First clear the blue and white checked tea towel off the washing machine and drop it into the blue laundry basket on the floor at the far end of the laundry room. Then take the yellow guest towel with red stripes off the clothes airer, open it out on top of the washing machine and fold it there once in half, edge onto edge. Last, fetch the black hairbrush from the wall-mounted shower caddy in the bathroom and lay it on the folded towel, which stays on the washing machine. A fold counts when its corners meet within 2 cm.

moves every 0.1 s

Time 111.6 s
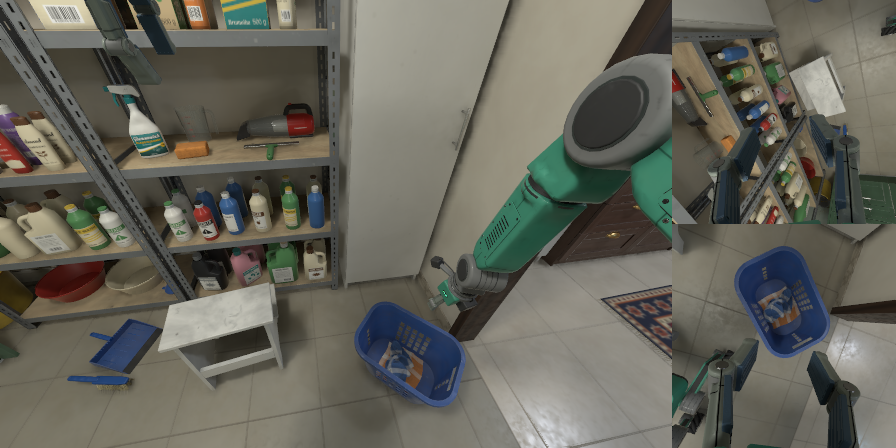C540 R574650345499596529596492529050e577518309 L443510341500591542499542409050e393461248 E500539

R492451474496490497500
R492451475496490497500
R492450476496490497500
R493449478496490497500 L500499499
R493449480496489497500
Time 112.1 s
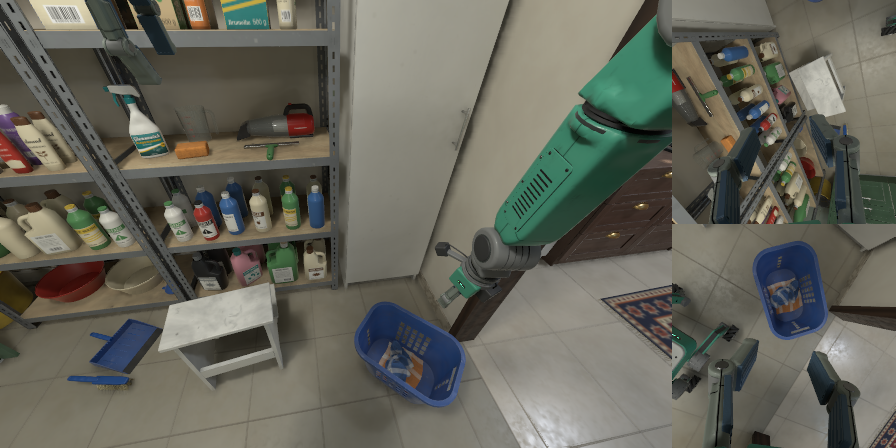C540 R570627334500597523589489544050e571493298 L443510341500591542499542409050e393461249 E500539

R493448482497489497500
R494448485498489497500
R494447487498488497500
R495447490499488497500e496465460
R496447492499488497500e497468459
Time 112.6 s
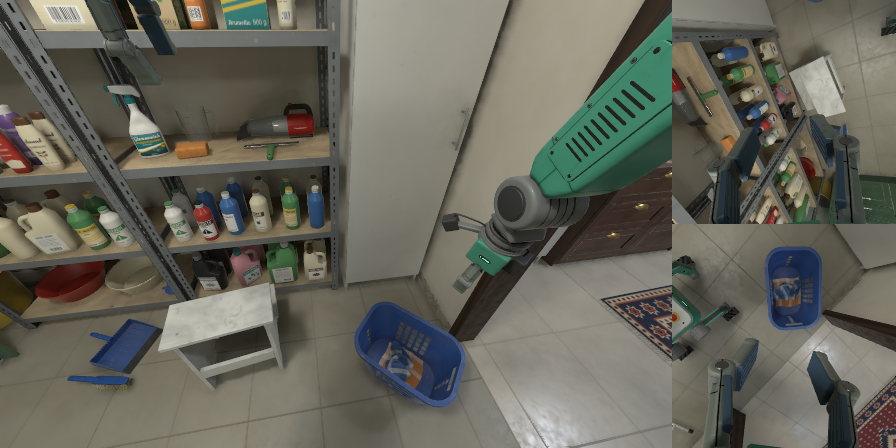C540 R566597327501598521576486564050e567471278 L443510341500591542499542409050e393462249 E500539

R495446494500488497500e500471458
R496445496500487497500e504475458
R497444498501487497500e507479460
R497444500501487497500e509482462
R496445501501487497500e511486465
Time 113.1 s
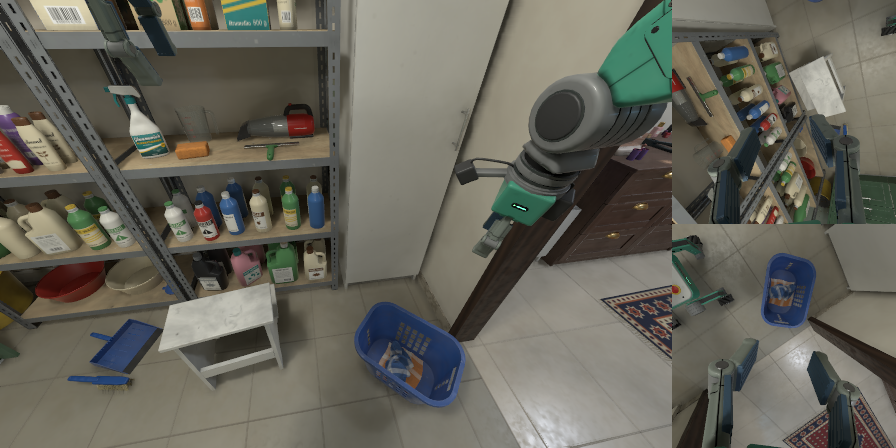C540 R564568326502597522557481580050e569457254 L443510341500591542499542409050e393462249 E500539

R496447502501487498500e518490470
R497455502501488498500e544497482
R498464502501491498500e562504493
R500469503502493498500e558509500
R499464506503491498500e546510500
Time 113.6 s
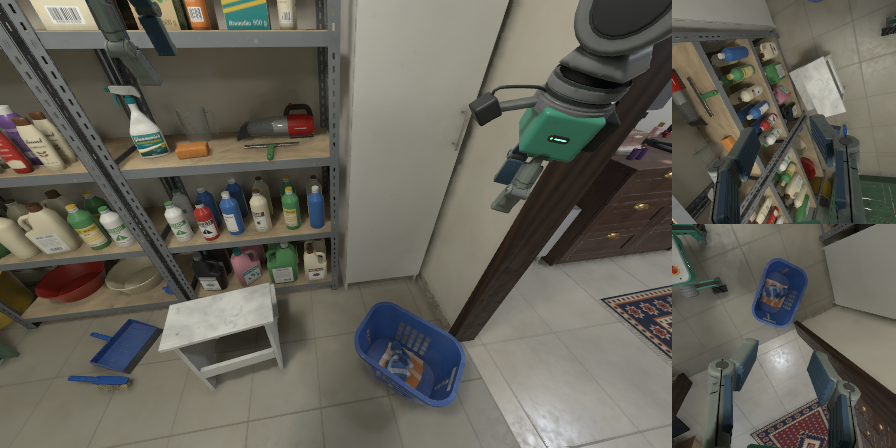C540 R562547327501597525540476588050e591456244 L443510341500591542499542409051e393462249 E500539

R496455508504488497500e535510500
R493449511505486496500e522507500
R490448514506485495500e515507505
R489450517507485495500e517510513
R489452519508485495500e519514520
